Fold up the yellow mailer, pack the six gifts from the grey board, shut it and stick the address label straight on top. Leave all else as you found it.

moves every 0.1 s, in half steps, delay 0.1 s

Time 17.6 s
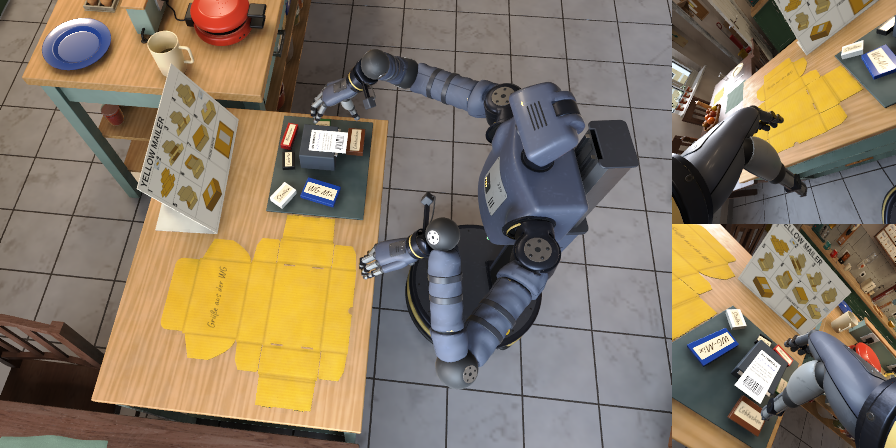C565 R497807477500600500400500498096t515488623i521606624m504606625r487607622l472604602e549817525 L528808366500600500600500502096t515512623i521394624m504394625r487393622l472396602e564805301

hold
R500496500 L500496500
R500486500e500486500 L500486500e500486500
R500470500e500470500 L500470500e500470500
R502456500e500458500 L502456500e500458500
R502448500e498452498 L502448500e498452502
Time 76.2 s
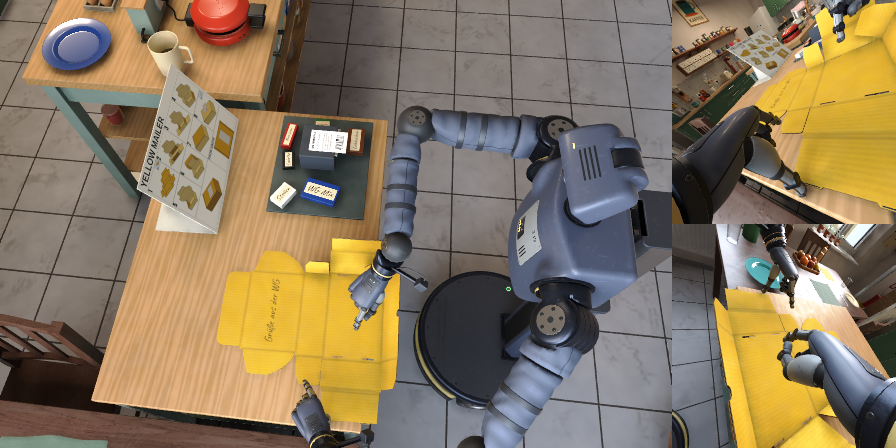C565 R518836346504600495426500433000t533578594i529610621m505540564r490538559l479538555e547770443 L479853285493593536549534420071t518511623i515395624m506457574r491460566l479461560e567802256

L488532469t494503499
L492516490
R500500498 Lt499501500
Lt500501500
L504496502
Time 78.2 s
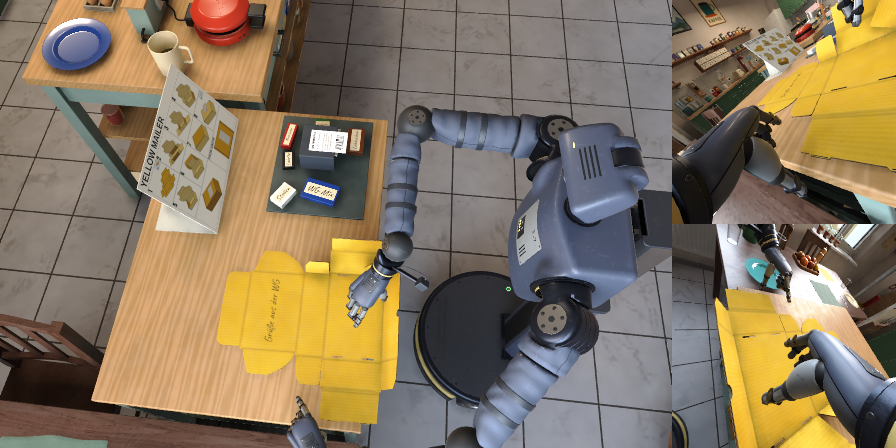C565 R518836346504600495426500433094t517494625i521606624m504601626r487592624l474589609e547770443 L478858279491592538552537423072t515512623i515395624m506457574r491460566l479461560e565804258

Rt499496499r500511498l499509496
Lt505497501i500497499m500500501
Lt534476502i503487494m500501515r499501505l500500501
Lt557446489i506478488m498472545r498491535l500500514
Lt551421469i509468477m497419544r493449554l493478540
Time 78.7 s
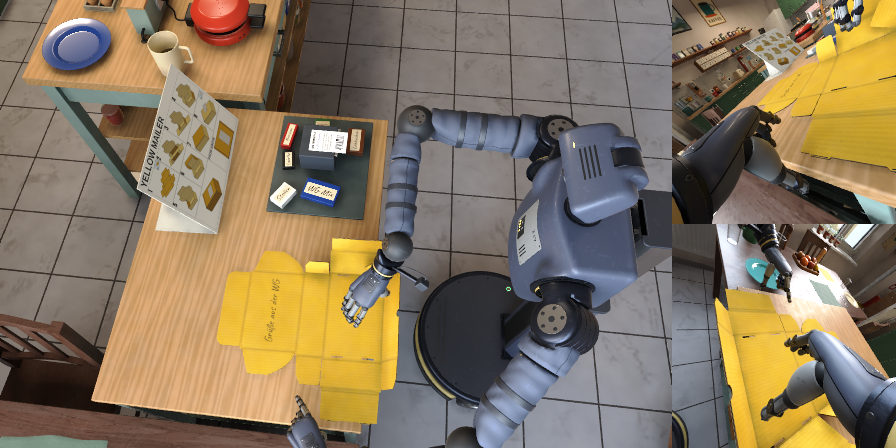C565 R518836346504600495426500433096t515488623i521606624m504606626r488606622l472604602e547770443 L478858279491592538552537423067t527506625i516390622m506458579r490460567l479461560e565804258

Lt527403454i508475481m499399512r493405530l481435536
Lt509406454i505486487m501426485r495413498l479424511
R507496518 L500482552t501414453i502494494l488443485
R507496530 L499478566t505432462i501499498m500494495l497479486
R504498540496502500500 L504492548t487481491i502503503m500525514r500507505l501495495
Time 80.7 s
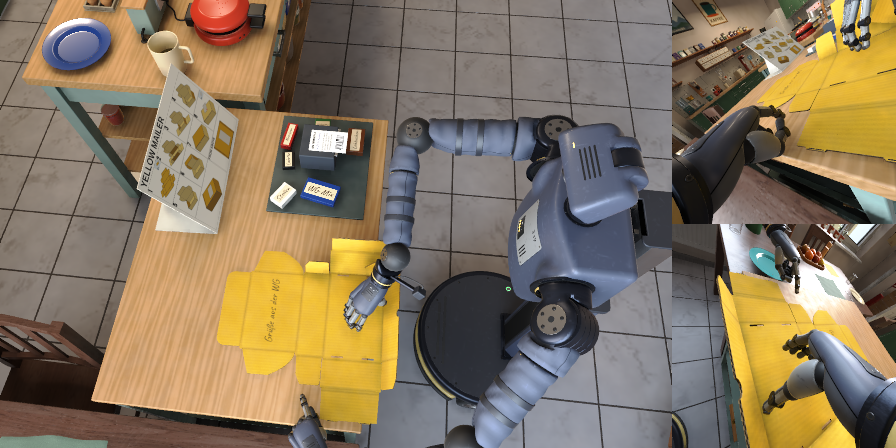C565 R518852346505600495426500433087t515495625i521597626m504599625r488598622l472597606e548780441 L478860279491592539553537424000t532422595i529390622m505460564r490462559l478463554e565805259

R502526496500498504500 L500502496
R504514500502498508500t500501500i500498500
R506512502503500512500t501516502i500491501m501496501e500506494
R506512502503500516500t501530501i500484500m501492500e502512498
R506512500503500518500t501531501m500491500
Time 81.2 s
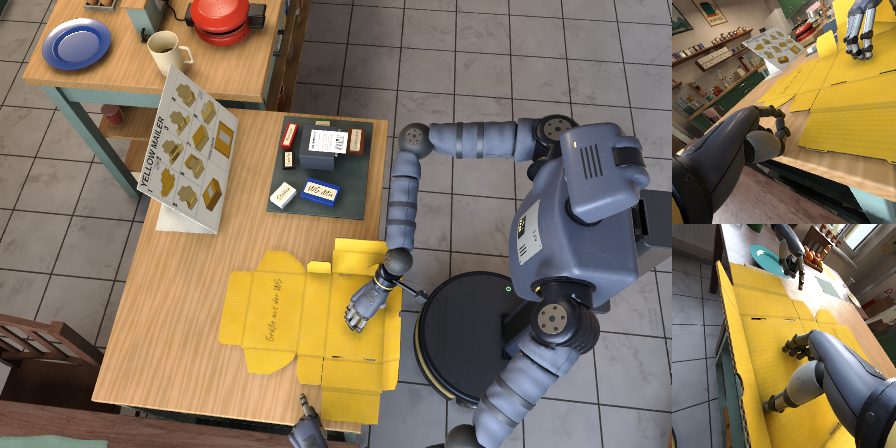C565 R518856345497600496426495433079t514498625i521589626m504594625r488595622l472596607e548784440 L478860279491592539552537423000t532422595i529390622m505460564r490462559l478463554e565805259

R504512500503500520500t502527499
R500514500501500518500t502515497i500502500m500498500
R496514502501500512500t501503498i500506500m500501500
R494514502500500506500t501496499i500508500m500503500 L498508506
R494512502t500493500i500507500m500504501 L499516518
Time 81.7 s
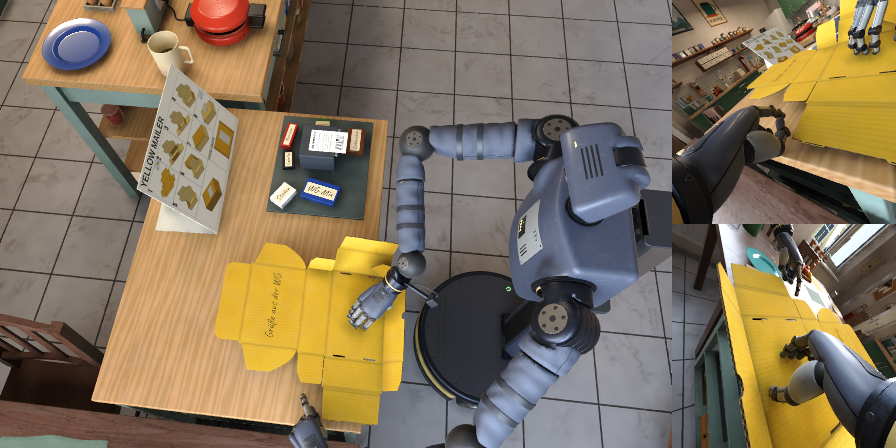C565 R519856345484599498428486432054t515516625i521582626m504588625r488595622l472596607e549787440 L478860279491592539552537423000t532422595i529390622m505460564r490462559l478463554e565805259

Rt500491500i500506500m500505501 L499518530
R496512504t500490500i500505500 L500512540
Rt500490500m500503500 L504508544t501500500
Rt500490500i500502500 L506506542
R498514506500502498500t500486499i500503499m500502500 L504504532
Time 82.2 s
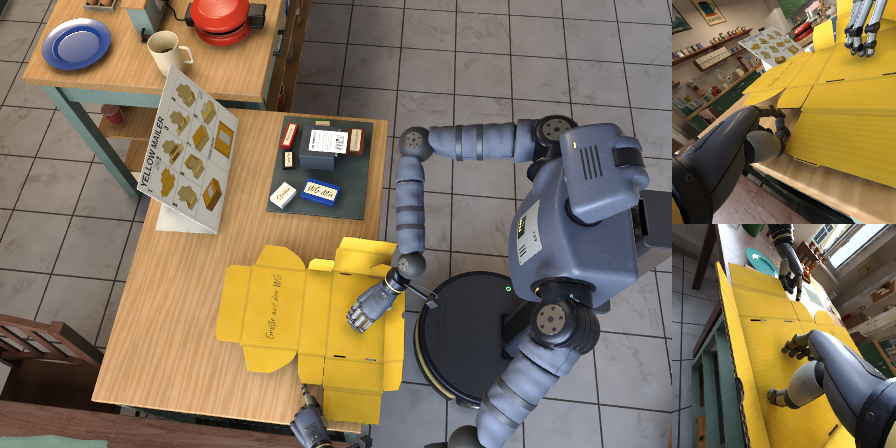C565 R519856344483598498428486432066t515511625i521591626m504592625r488595622l472596607e549787440 L479863287491592539553537424000t532422595i529390622m505460564r490462559l478463554e567808259

R496514506498500494500t500486499 L501500522i501498499
R496514506497500488500t501488499 L499496516
R494512506497500482500t501491499 L499492512i501497498
R496512506497500480500 L500492510
R496512506497500480500e498490502 Li503496499
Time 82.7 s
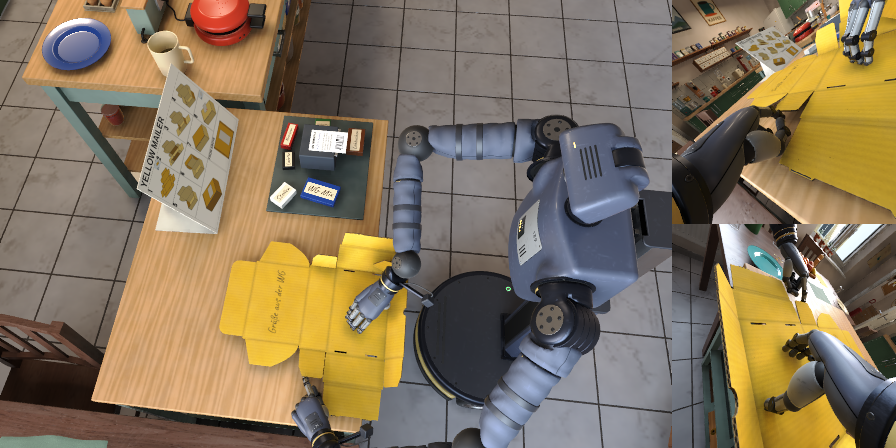C565 R518857345494600497427493432082t515497624i521594625m504593625r488595622l472596607e548785440 L479862292491592539553537424000t533422594i527392622m505460564r490462559l478463554e569808258

R496514504497500484500m501502500e498490498 Li503498500
R498516504497500488500t500497500 L498498500i502498500
R500516504t500499500m500503501
Rt500501500 Li501498499
Rt500502500m500503502 Li501500499
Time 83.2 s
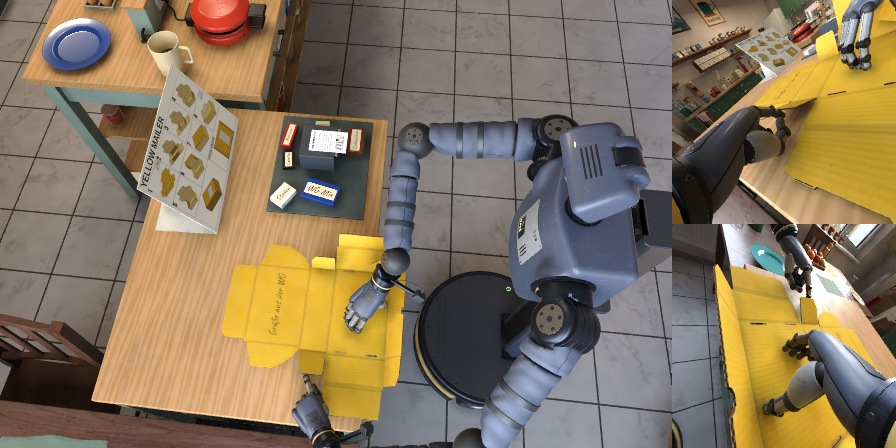C565 R518857345503600494426498432085t515494624i521594625m504593624r488595622l472596607e548783439 L480862293491592539553537424000t533422594i529389621m505460564r490462559l478463554e569808258

Rt500503500m500504502
Rt500504501
Rt500505501m501504502
Rt501506501m501504502 Li500499500
Rt501506501 L496502498
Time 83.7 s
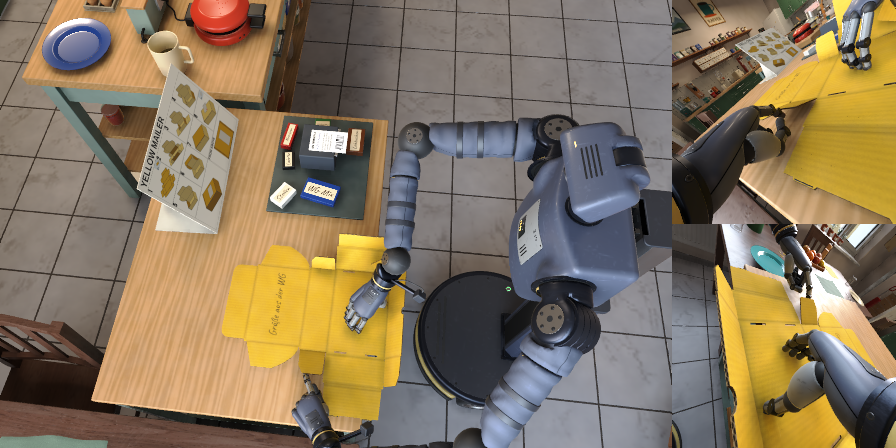C565 R518857345502600494426498432084t515495624i521594625m504593625r488595622l472596607e548783440 L480861293491592539553537424000t533422594i529390621m505460564r490462559l478463554e569808258

Rt500507501 L494502498
Rt500507501m500505502
R500516502502500494500t500507501
Rt500507501
Rt501506501 L498500502498502500500
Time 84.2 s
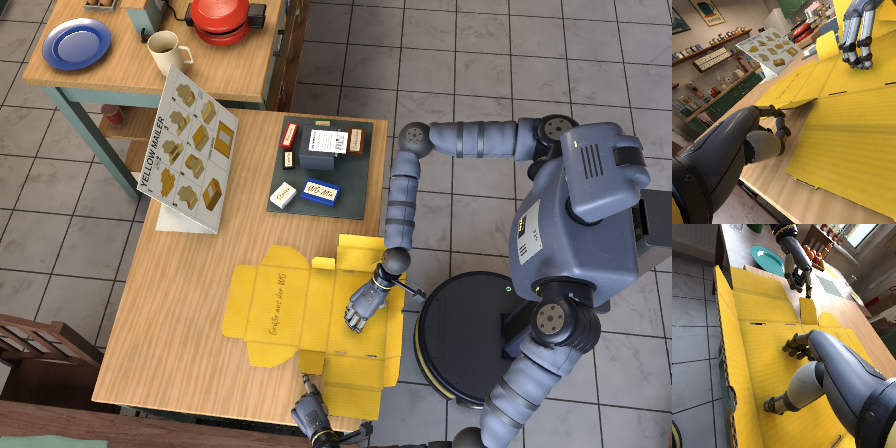C565 R518856345503600494426498432080t515499624i521594625m504594625r488595622l472596607e548783440 L479861292491592539552537423000t533422594i529390621m505460564r490462559l478463554e569808258

L497486514492510500500
R500518502 L495472526484518499500
Rm501506501 L494460538480522499500e476468497
Rt501504500 L492456546478522501500e474466499
L494460552480522503500
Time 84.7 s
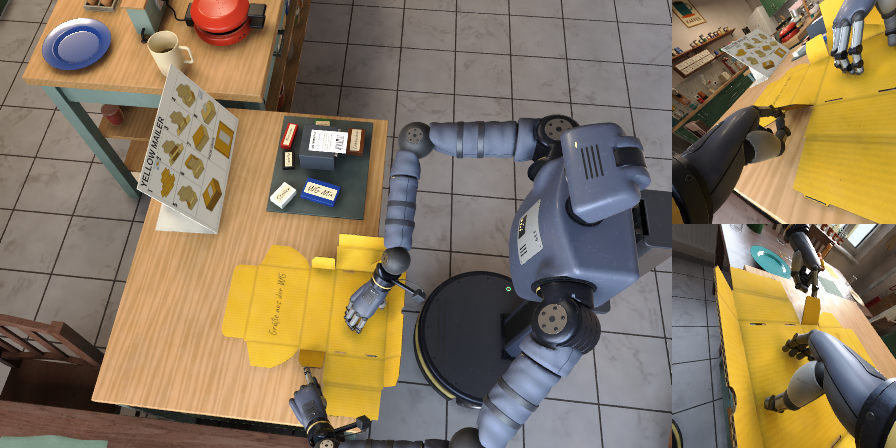C565 R518856345503600494426498432079t515501625i521594625m504594625r488595622l472596607e548783440 L479855298495596528542528414000t533422594i529390621m505460564r490462559l478463554e564802258

Rt500503500 L495470560480522503500
Rm500506501 L495488564482520501500
Rt500502500 L495504562486520501500i500499499
R500518500502500496500 L495524554492516500500
L494536542498512500500
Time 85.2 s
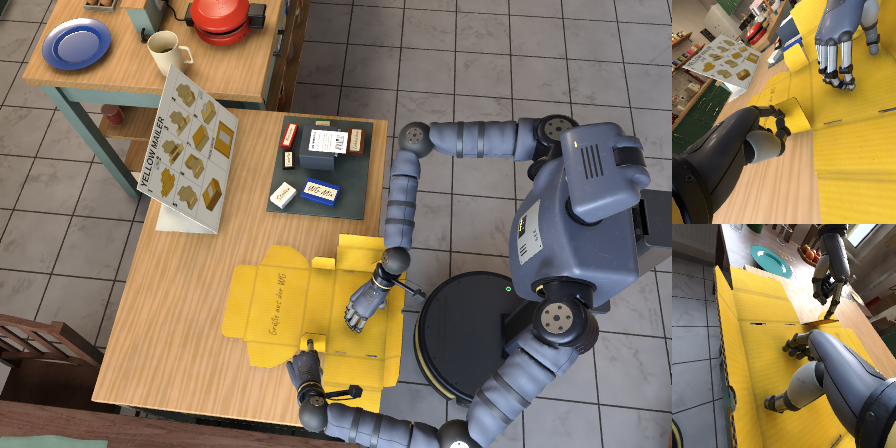C565 R518856345503600494426498433079t515501624i521594625m504594625r488595622l472596607e548783440 L478850312497599514526515404000t533422594i529391621m505460564r490462559l478463554e558800262

L495542530500508500500i500499500
Rt500501501m500507501 L497536520500506500500i500501500
R500518502 L496524510500504500500i500501500
hold
Rm501507501 L498504498500498500500i500501501
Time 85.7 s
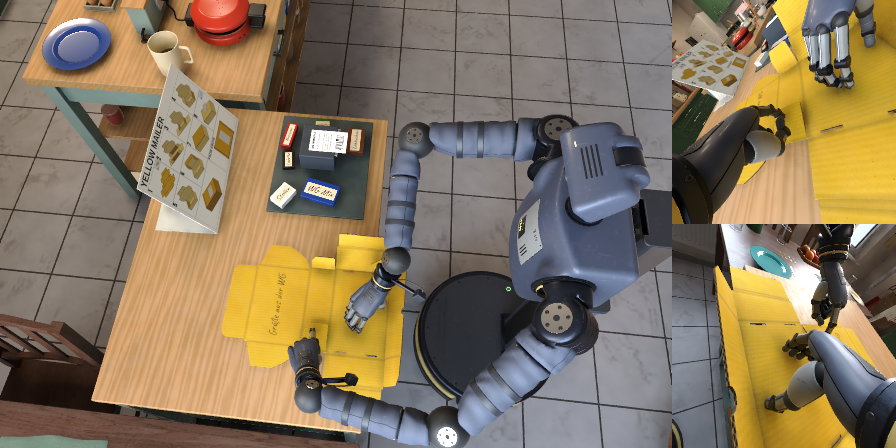C565 R518856345503600494426498433078t515501625i521594625m504594625r488595622l472596607e548783440 L478858320497599513518514403000t533422594i529391621m505460564r490462559l478463554e555804269

Rt501500500 L502498496500492500500
L505480484500486500500
Rt500499500 L513462469500480500500i500499500e532476448
L526454451504476500500
R500516502t500498499m500508500 L545456438506476502500
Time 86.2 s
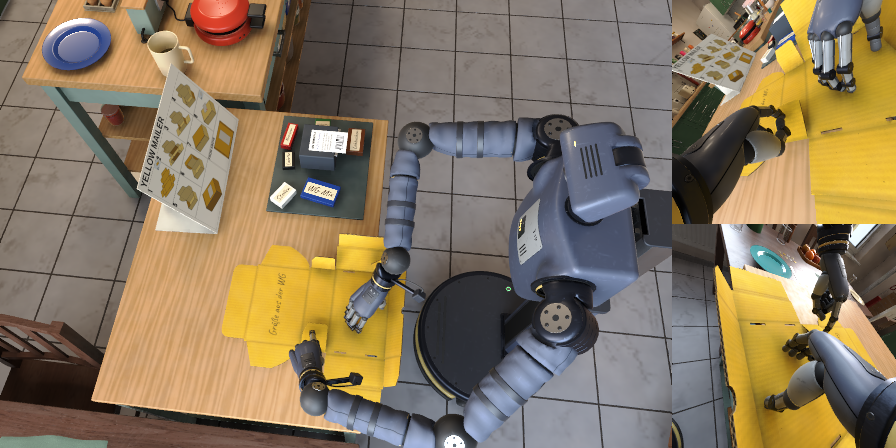C565 R518856345503600494426498433079t515501625i521594625m504594626r488595622l472596607e548783440 L480853317496599513527513405000t533422594i529391622m505460564r490462559l478463554e559802262

R500500502502496496500m500509500 L563462437508478502500
R498484504504492496500t500495499i500503500m500512500r500503500l500502499 L578470446510480502500
R492482506504480498500t500496500m500507500 L589474470508486502500
R488486511504468502500t500495500i500504500m500499499r500504500l500503498 L596474495506490502500
R487494515504464502500m500496499 L599476511504492502500
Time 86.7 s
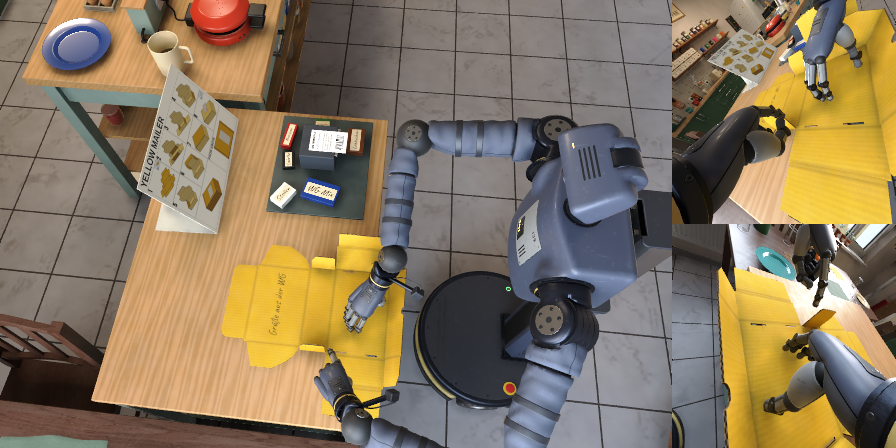C565 R517854346505600497434501425090t515496624i521597625m504604626r488598622l472597606e547778440 L500843303490598518545521413000t533422594i529390621m505460564r490462559l478463554e586787239

R485496515502464502500t500496500i500504500m500499500r500504500l500505497e496472496 L599480519504494502500
R485500513502464502500i500502500 L596484529504494502500
R486500511504466502500t500498500i500503500m500502501r500503500l499506497 L592490538502492500500
R486500511504468502500t500498500i500503500m500502500r500503500l499506497 L584496544502492500500
R488500511504470502500 L574500548502492500500
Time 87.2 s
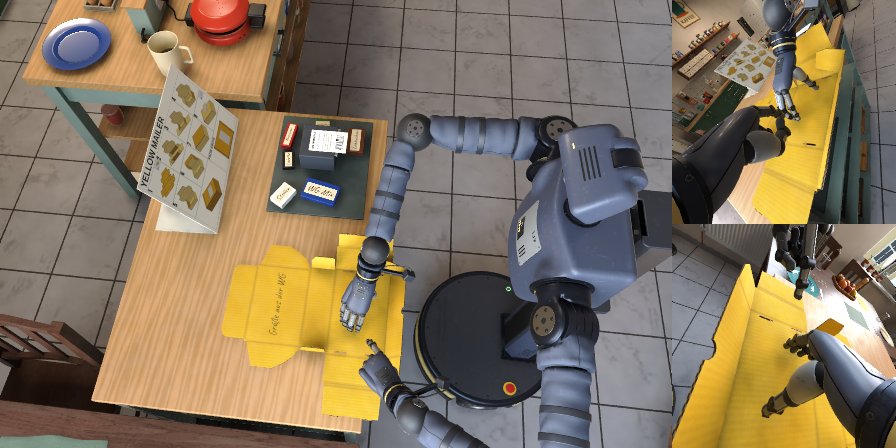C565 R513854349503600501458502409096t515491624i521602625m504603625r488602622l473599605e547775440 L523838309487597520551524417000t533422594i529390621m505460564r490462559l478463554e598769234

R492502508502476502500 L554500539
L525500521e504504498
Le504514498
hold
R500500500
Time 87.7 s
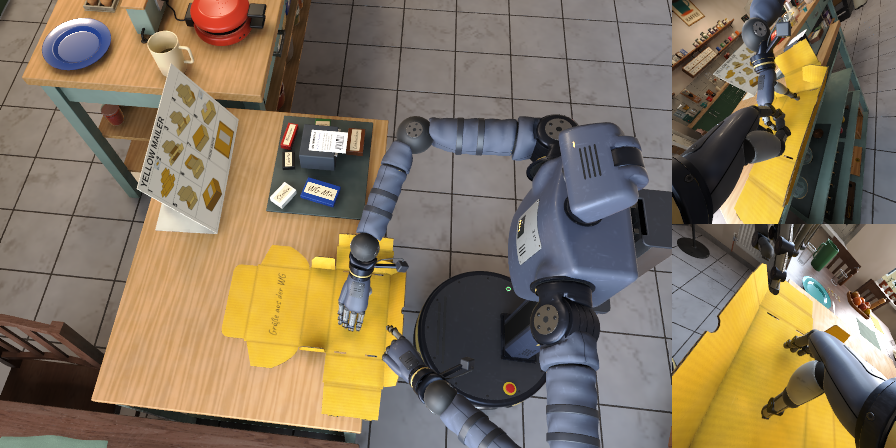C565 R512854351502600503474503404096t515489624i521603625m504604625r488605622l472604603e547778441 L534838317486597520554525419000t533422594i529390621m505460564r490462559l478463554e601765233

Re502500500 Le504510500
hold
L498498502500498500500
Re502500500 L502502500e504508500
Le504508500
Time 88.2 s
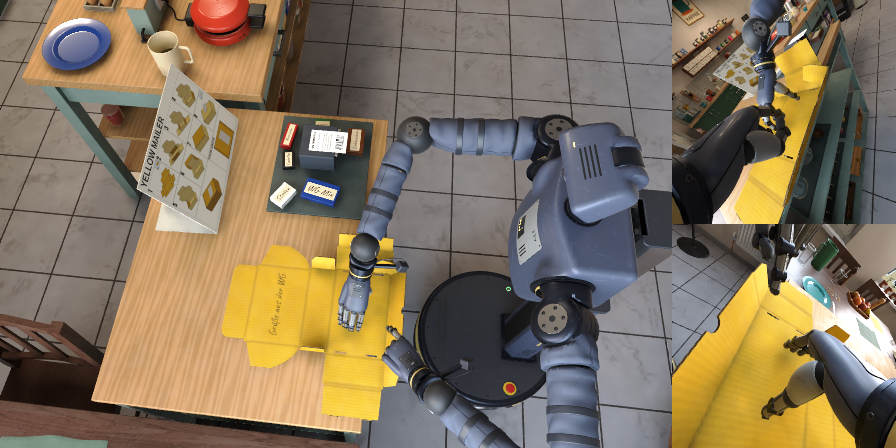C565 R512854351502600503474503404096t515489624i521603625m504604625r488605622l472604603e547778441 L534838317486597520554524420000t533422594i529390621m505460564r490462559l478463554e602766233

hold
Re502500500 Le504508500
hold
hold
Re502500500 Le504508500
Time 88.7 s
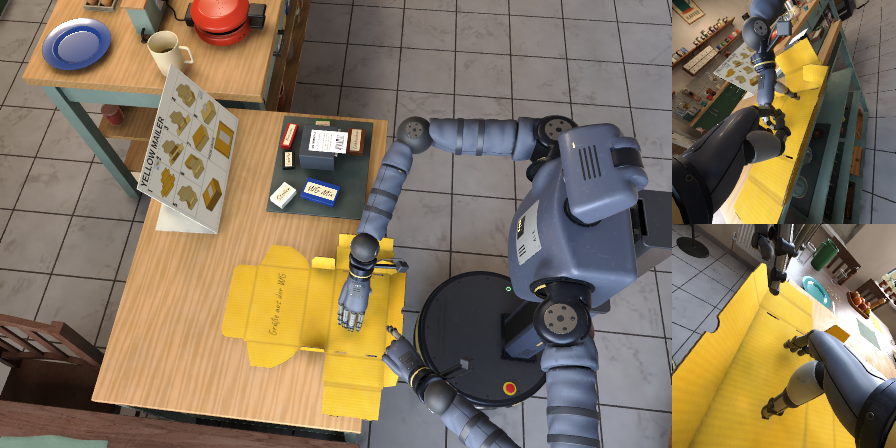C565 R512854351502600503474503404096t515489624i521603625m504604625r488605622l472604603e547778441 L534838317486597520554524420000t533422594i529390621m505460564r490462559l478463554e603768233

Re500494500
Re502494498 Le504508500
R500502500500496500500t500498500i500503499m500502500r500502500l500501499 L508506502
R496512504500488500500 L536520504506496506500
R492520508502482502500 L570538507510492508500
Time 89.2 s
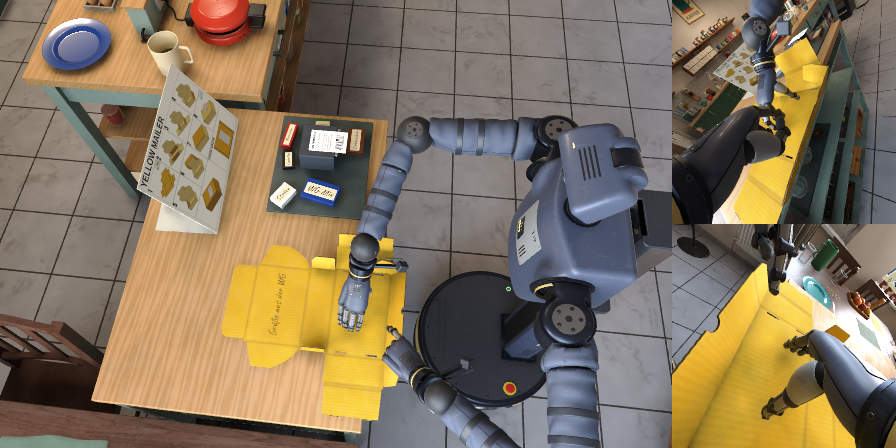C565 R511854351502600503476503403096t515488623i521604625m504605625r488606622l472603603e547779440 L536839317486597521555525420000t533422594i529390621m505460564r490462559l478463554e606770233

R496528508502486502500e504516498 L584546502515490511500e570510499
R500528502e504520494 L576544498517492511500
R502528504e504520496 L544534500512496507500
Re502514494 L512526501
L492520502502502500500
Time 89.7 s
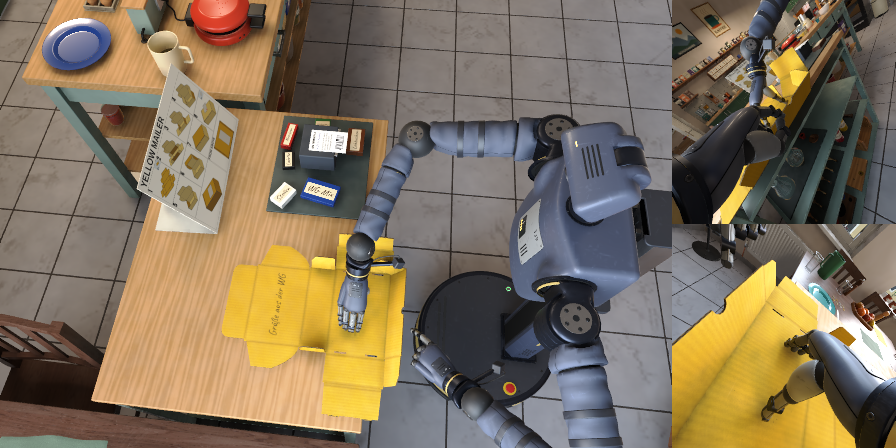C565 R510857352499600501483501401096t515488623i521606624m504606624r488607622l473601604e548783441 L552849318476592530557538427000t533422594i529390621m505460564r490462559l478463554e618773233

Rm500501502 L490516502e484508499
Rm500501503 L492518498502498500500e478504497
L490518496e472498497
R502524502 L490518496e470496499
Rm500501502 L482516501e460494500
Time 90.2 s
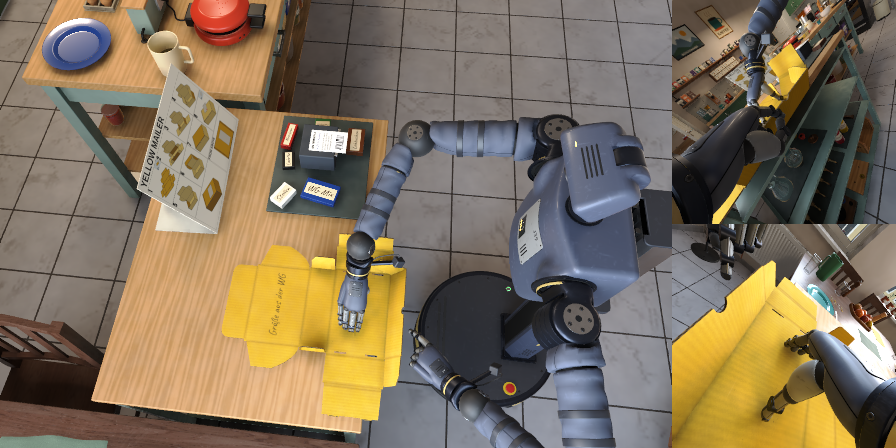C565 R510857352498600500483500401096t515488623i521606624m504606625r488607622l473601604e548784441 L550853318476592531557540428000t533422594i529390621m505460564r490462559l478463554e612773233

L466514504498500498500e442494501
L456508504496498498500
Rm500502502 L456496502496498498500
L462488500496500496500
Rm499503502 L468486500
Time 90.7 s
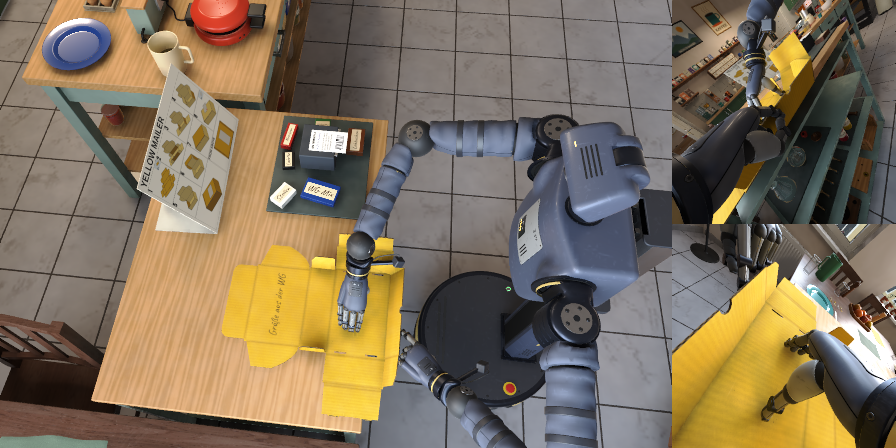C565 R510857352498600499483499401096t515488623i521606624m504606625r488607622l473601604e548784442 L542854319477593529558537427000t533422594i529390621m505460564r490462559l478463554e601772233

L472488501498500496500
Rm499503501 L474490503496500496500
L480494501496502498500e488498503
L486498499500504500500
Rm499504501 L488496497504510502500i499497499
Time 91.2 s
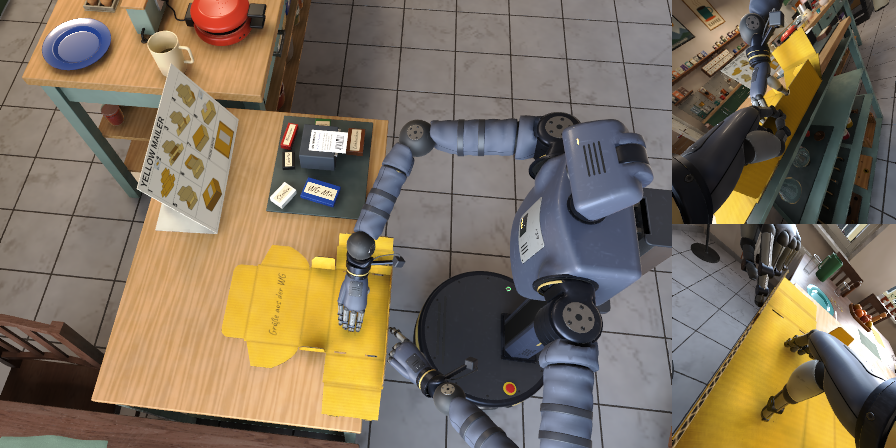C565 R510857352498600499483499401096t515488623i521606624m504605626r488607622l473601604e548784442 L537852320479594526558534425000t533422594i529391622m505460564r490462559l478463554e597771234

L488492493502516500500i499497499
Rm500503501 L499490484498518496500e520502497
L513482475494518494500i499497498e552516494
Rm499504500 L514466459490522494500e572520493
L499440438486526493500e564508493
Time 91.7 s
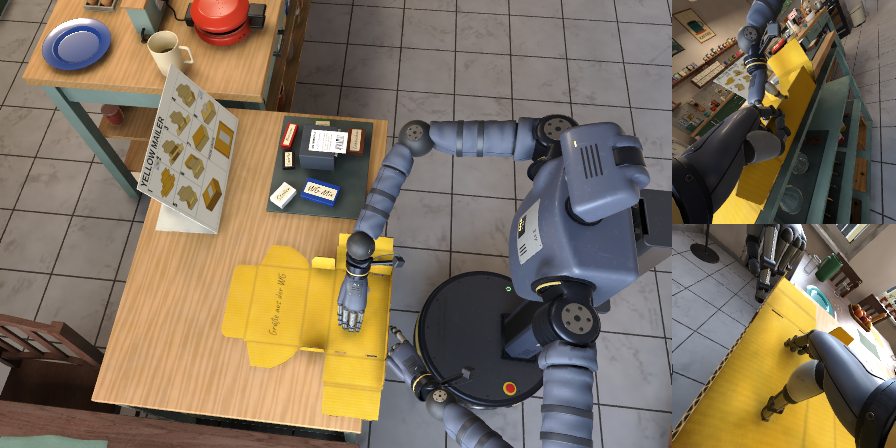C565 R510857352498600499483499401096t515488623i521606624m504606625r488607622l473602604e548784442 L538848318484594529546533418000t533422594i529389621m505460564r490462559l478463554e605773233

L473432441488528493500e518496497
L446436461488530493500i500501501e458484502
L421450484490530490500i500502501
Rm500504501 L404474509490528490500
L395492523492526490500
